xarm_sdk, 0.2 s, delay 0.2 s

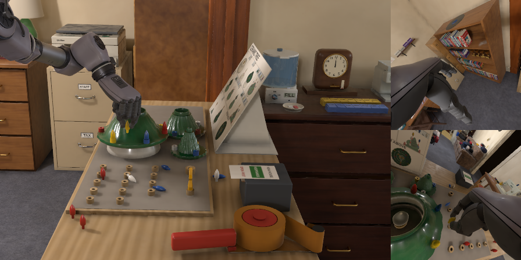R 171 -472 989, 0 0 -100, 7 -100 0, 0, tips 13 35 124, 21 55 125, 5 44 65, -12 41 57, -27 38 53. L 488 386 1467, 0 0 -100, -100 0 0, 96, tips 15 12 123, 26 -105 124, 5 -106 125, -16 -106 122, -40 -102 103. Base. Camera -838 -1246 1439, 82 46 -34, 50 -87 3
right.set_servo_cartesian([171.4, -471.7, 988.8, -179.8, -0.1, 4.1])
right.set_gripper_position(0)
right.move_thumb(13.4, 34.6, 123.9)
right.move_index(21.1, 55.2, 125.4)
right.move_middle(5.0, 43.7, 64.8)
right.move_ring(-11.6, 41.0, 57.5)
right.move_little(-27.3, 38.3, 52.9)
left.set_servo_cartesian([487.8, 386.1, 1467.0, -180.0, 0.0, -90.1])
left.set_gripper_position(850)
left.move_thumb(15.0, 12.0, 123.1)
left.move_index(25.9, -105.4, 124.4)
left.move_middle(5.0, -106.2, 125.3)
left.move_ring(-16.1, -106.3, 121.7)
left.move_little(-39.7, -102.0, 103.2)
base.move(0.0, 0.0, 0.0)

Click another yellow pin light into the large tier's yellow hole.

right.set_servo_cartesian([276.5, -504.0, 1002.4, -179.8, 0.0, 9.7])
right.move_thumb(17.9, 47.6, 119.9)
right.move_index(20.2, 42.2, 119.5)
right.move_middle(5.0, 44.7, 63.3)
right.move_ring(-11.5, 41.5, 56.4)
right.move_little(-27.2, 38.9, 51.8)
left.set_servo_cartesian([488.3, 385.9, 1467.1, -179.9, 0.0, -90.0])
base.move(-0.1, 0.2, 0.0)
